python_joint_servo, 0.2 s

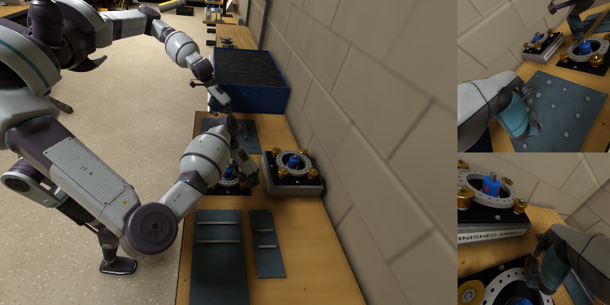R joints 77 31 -72 106 24 -111 108, 699 -102 850, 0 -1 -100, 67 -75 1, 10, tips 24 37 133, 26 80 136, 9 54 92. L joints 98 75 -96 123 54 -43 37, 604 294 904, 0 0 -100, -91 42 0, 9, tips 24 -37 133, 27 -79 135, 8 -54 93. Torso joints 482. Base. Camera 548 -707 1554, 9 74 -66, 100 -5 8
right.servo_j([1.336, 0.536, -1.252, 1.842, 0.427, -1.930, 1.883])
right.gripper.move(0.010)
right.move_thumb(0.024, 0.037, 0.133)
right.move_index(0.026, 0.080, 0.136)
right.move_middle(0.009, 0.054, 0.092)
left.servo_j([1.711, 1.317, -1.671, 2.155, 0.939, -0.756, 0.641])
left.gripper.move(0.009)
left.move_thumb(0.024, -0.037, 0.133)
left.move_index(0.027, -0.079, 0.135)
left.move_middle(0.008, -0.054, 0.093)
torso.move(0.482)
base.move(0.000, 0.000, 0.000)

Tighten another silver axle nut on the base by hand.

right.servo_j([1.372, 0.628, -1.297, 1.924, 0.455, -1.732, 1.671])
left.servo_j([1.712, 1.317, -1.671, 2.157, 0.938, -0.758, 0.642])
